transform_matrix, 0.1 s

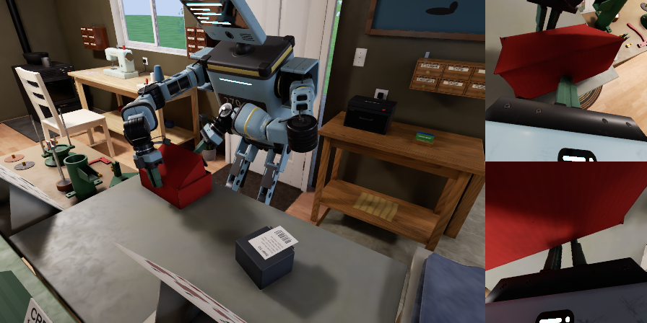R 616 -11 869, 2 31 -95, 4 95 31, 18. L 441 13 927, 58 -41 -70, -57 -82 0, 0. Base. Camera 1121 714 1424, -72 -50 -48, -58 82 2
right matrix: -0.999 0.044 0.016 0.616 0.046 0.949 0.311 -0.011 -0.002 0.311 -0.950 0.869; gripper: 0.018
left matrix: 0.576 -0.573 0.583 0.441 -0.402 -0.820 -0.408 0.013 0.712 0.001 -0.702 0.927; gripper: 0.000
base: 0.000 0.000 0.000

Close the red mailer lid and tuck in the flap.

right matrix: -0.999 0.044 0.014 0.616 0.046 0.949 0.311 -0.011 0.000 0.311 -0.950 0.869
left matrix: 0.576 -0.572 0.584 0.445 -0.402 -0.821 -0.406 0.013 0.711 -0.001 -0.703 0.925; gripper: 0.002
